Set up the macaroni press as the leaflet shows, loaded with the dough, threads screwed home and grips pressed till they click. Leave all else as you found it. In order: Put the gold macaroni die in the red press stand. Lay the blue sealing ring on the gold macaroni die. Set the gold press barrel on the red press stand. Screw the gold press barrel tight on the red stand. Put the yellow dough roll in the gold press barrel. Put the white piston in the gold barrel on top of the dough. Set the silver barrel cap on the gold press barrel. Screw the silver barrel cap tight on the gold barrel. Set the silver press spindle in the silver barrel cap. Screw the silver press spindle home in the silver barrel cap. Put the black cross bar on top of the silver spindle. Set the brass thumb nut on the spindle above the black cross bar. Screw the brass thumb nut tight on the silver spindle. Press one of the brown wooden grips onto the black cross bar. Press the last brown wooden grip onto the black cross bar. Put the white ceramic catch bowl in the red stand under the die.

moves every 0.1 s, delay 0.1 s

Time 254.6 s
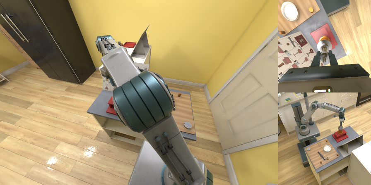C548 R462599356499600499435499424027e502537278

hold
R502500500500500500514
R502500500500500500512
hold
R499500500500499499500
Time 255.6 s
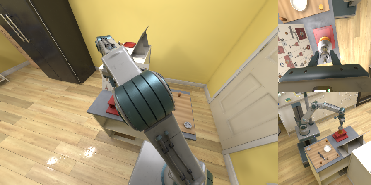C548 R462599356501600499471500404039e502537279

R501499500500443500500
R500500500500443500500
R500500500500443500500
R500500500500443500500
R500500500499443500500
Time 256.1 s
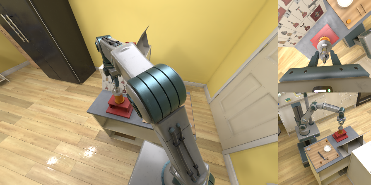C548 R464599357501600500567499426039e508535282

R500500499499443500500
R500500500500443500500e506499503
R501500500500443500500
R500500500500443500500
R500500500500443500500
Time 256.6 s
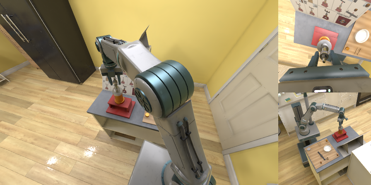C548 R464599358501600501598499521039e512535285

R500500500500444500500
R500499500500444500500
R500499500500443500500
R500499500500443500500
R501500500500443500500e504500504
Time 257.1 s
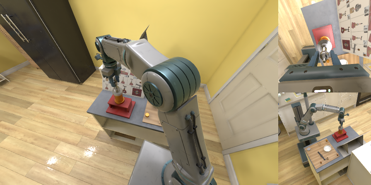C548 R463599359500600501532499595039e516534287

R500500500500443500500
R500500499500443500500
R500500500500443500500
R501500500500443500500
R500500500500447500500
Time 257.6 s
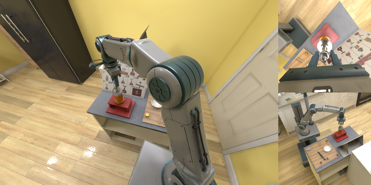C548 R462599359499600500435499576039e519534290

R500500500500464500500
R500500500500482500461
hold
R501500500500502500500
R501500500500523500500
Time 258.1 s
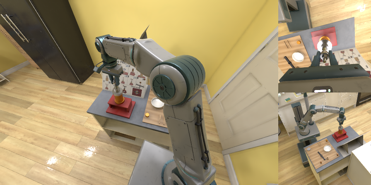C548 R461599358499600500408499540027e521535292

R501500499500544500500
R501500499500555500500
R501500500500557500500
R501500500500558500500e491499492
R501500500500557500500
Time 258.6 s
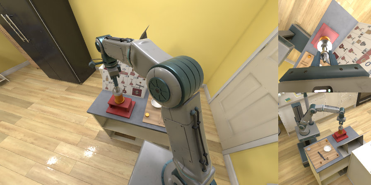C548 R462599359499600500468499595027e519534290

R501500500500557500500
R501500500500557500500
R501500500500557500500
R501500501500557500500
R501500501500557500500
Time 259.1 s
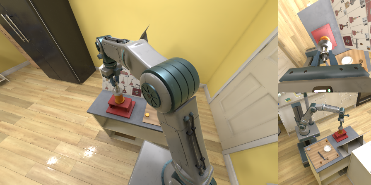C548 R464599358500600501565500576027e515534287

R501500501500557500500
R501500501500557500500e490501493
R501500501500558500500
R501500501500558500500
R502500501500557500500
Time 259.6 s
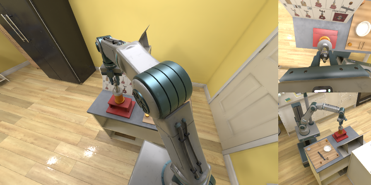C548 R464599357500600500598500482027e511535284

R502500501500557500500
R502500500500557500500
R502500501500557500500
R502500501500555500500
R502500500500546500500
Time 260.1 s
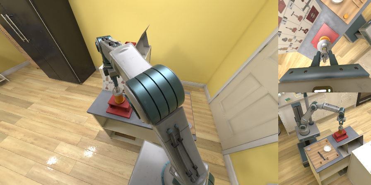C548 R463600356500600500535499406027e507536282

R502500500500536500500e492503495
R502500500500531500500
R502500500500530500500
R501500500500530500500
R500500500500528500500
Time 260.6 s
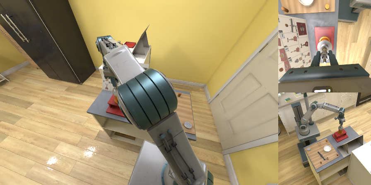C548 R463599356500600499475499403027e503537279

R500500501500518500500
hold
R501500501500504500500
hold
hold
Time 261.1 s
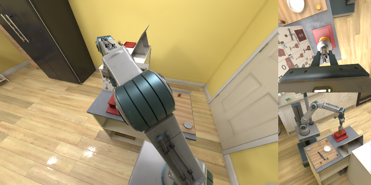C548 R462599356500600499455499411027e502537279

R500500501500501500515
R500500501500501500514
hold
hold
hold
hold
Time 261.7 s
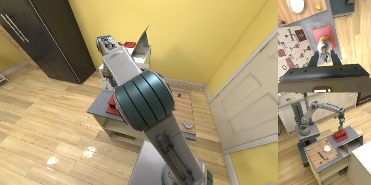C548 R462599356500600499454499411041e502537279

R501483499
R503465499
R506455500500499500500
R510457501500497500500
R522470503500491500500
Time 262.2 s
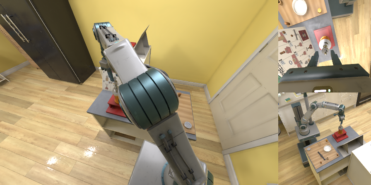C548 R464585356500600499455499411041e504536280

R537485505500485500500
R552503507500478500500
R560517508500473500507
R562526507500470499500
R561529506500469499500
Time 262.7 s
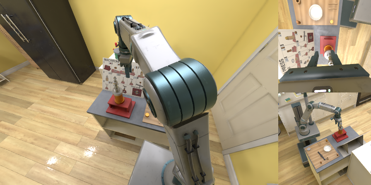C548 R488584360500600499490499401048e516530278

R559533504500469500500
R559536504500468500500e518494499
R558537505500468500500
R555538506500468499500
R555539506500469499500
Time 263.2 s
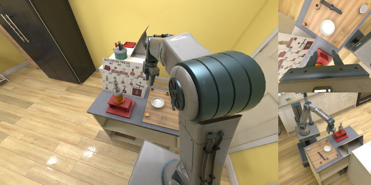C548 R519603363500600499545499411048e527526278

R554541506500469500500
R553542506500468500500
R553543505500468500500
R553543505500469500500
R552544504500470500500
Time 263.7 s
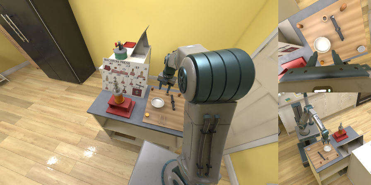C548 R548625366501600499587499450048e534529287

R550544504501473500500
R546543503501478499500
R537537502501485499500
R526532502500492500500
R514524501500496500500
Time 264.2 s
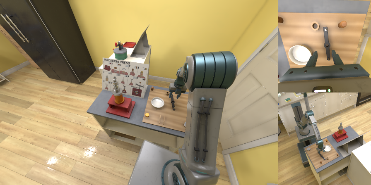C548 R571647369501600500599499487048e544536301

R505519501
R500513500e497506507
R500508500
R500503501
R500501501
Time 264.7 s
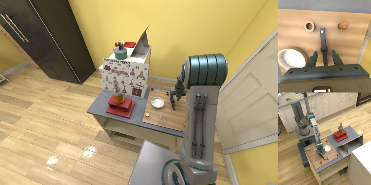C548 R574655369501600500599499489048e545540306

hold
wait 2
R500506501
R500513503
R499516503
R499514501
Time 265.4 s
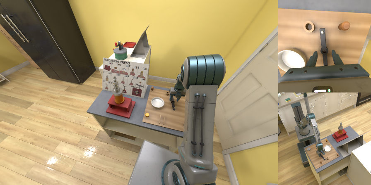C548 R574657370501600500599499489048e545541309

R500511499
R501508500
hold
R500502500
hold
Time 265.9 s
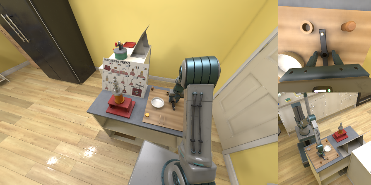C548 R574663370501600500599499489048e546544311

R500500500500501500472
hold
R500500500500500500500
hold
hold
hold
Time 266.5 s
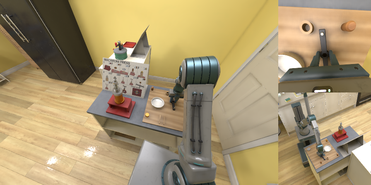C548 R573663370501600500599499488030e546544311

R500484500
R499467501
R493452500500498500500
R485446499500495500500
R475444498500490500500
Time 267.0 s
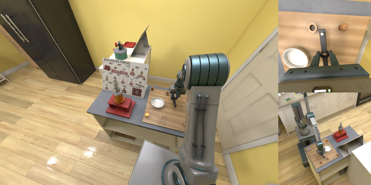C548 R571648370501600500600499490030e545539305

R466447496500486500500
R457451495500482500500
R451454495500479500500
R449457495499477500500
R448460495499477500500
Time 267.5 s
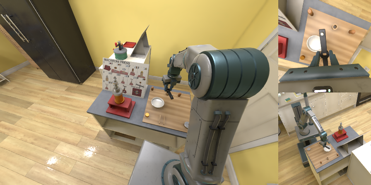C548 R551622369501600501598499521030e541529289

R446463495500477500500
R445465495500477500500
R443466494500478501500
R442467494499478501500e486499494
R442469493500477500500
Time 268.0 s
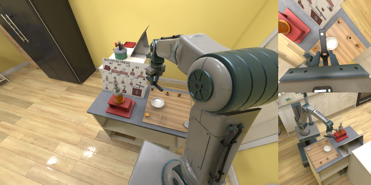C548 R522603366500600501581499558030e537526280

R441472494500477500500
R442473493500478500500
R441473493500478500500
R439474492500478500500
R439476493500479501500
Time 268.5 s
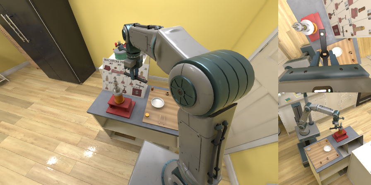C548 R490588362501600501551499586030e529528281

R443480493500483501500
R450484493500487500500
R462493495500492500500
R476502497500496500500
R489509499
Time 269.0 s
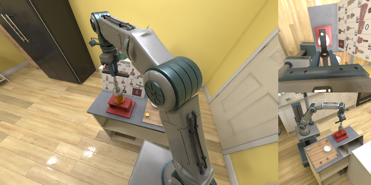C548 R464580359501600501528499596030e517534288

R497512500
R500511500
R501506500500500501500
R501502500
hold
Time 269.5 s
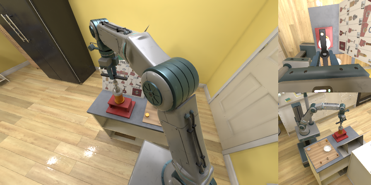C548 R462585359500600501527499596030e516535288

R500500500
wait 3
R500501500
R500502499
R499504499
R499504499
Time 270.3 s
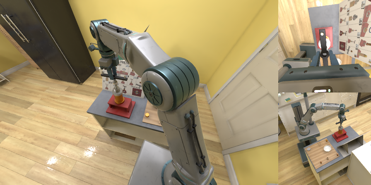C548 R462586359500600501527499596030e516535288

R500505500
R501505500
R501505500
R500505500
R500505500
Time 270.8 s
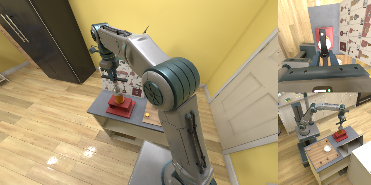C548 R462589359500600501527499596030e516534288

R500505500
R500505500
R500505500
R500505500
R500505499
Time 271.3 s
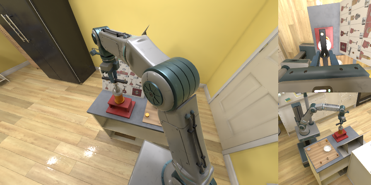C548 R462592359500600501527499596030e516535288

hold
hold
hold
R500500500500500500515
hold
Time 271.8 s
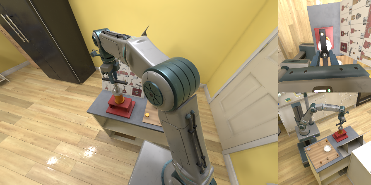C548 R462593359500600501527499596030e516534288

hold
R501500500
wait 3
R502486499
R506472497500498500500
R520466492500494500500
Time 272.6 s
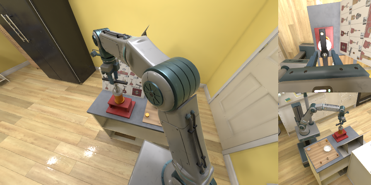C548 R462591359500600501527499596045e516534288

R535471487500490500500
R548483482500485500500
R553496479500482500500
R554512478499480499500
R553524478499480499500
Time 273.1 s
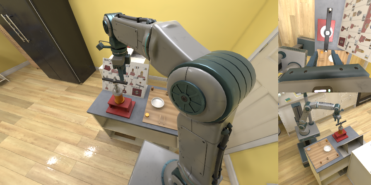C548 R481580352499600501507499600045e529526277

R549535480500480500500
R545541482500480500500
R539547486500480499500
R533552489500481499500
R526557491500481500500
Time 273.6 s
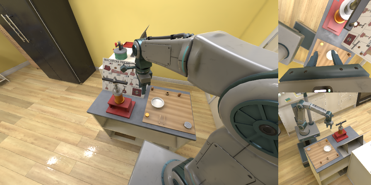C548 R505599342499600501470499595045e541521263

R520559492500482500500
R513561494500486500500
R508562495500491499500e488506523
R504559497500496499500
R500553499
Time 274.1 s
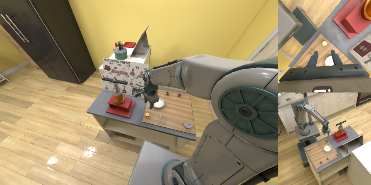C548 R514631338499600500445500584045e540522269

R500544500
R500535500
R500525500
R500517500
R500510500
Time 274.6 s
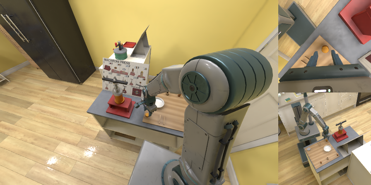C548 R514652338500600500444500583045e534527282

R500506501
hold
R500501500
hold
hold
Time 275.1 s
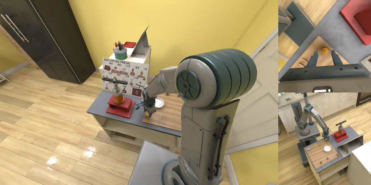C548 R514656338500600500444500583045e533528285

hold
R500505500500499501500
R500510501
R501512501
R501511500
R501509500
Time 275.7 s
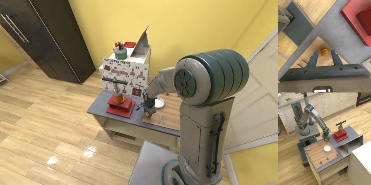C548 R514659338499600500444499583045e532529287

R500506500
R500504500
R500502500
hold
hold
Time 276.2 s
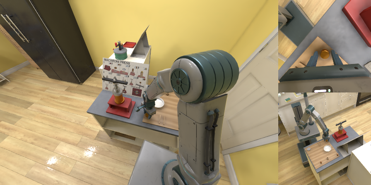C548 R514662338499600500444499583045e532531290

R500500500500500500472
hold
hold
hold
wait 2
R500484499
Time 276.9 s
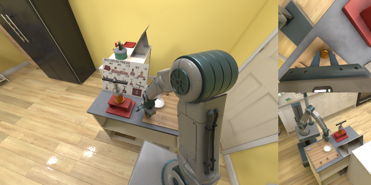C548 R514662339499600500444499583028e532531290

R500467499
R500450500
R500441501
R498435502500498500500
R496434501500494500500
